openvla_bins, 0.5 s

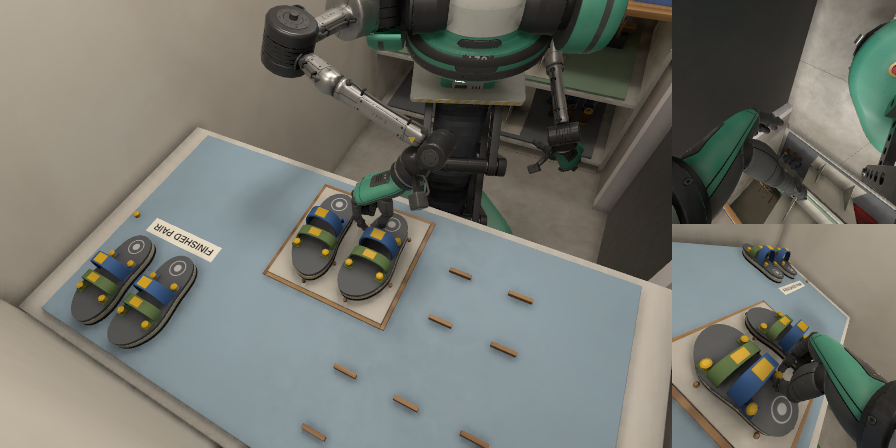R 70 4 834, 4 67 74, -98 -13 18, 3, tips 15 33 124, 16 58 125, 7 44 68, -10 41 60, -21 40 54. L 639 -205 1223, 2 -29 96, -78 -60 -17, 96, tips 15 12 123, 21 -106 124, 4 -106 125, -13 -107 122, -28 -104 102. Base. Camera 1596, -10 -57 -81

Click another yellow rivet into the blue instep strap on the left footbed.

127 130 130 128 128 128 0 128 128 128 128 128 128 128 128 128 128 128 128 128 128 128 128 128 128 128 128 128 255 128 128 128 128 128 128 128 128 128 128 128 128 128 128 128 128 128 128
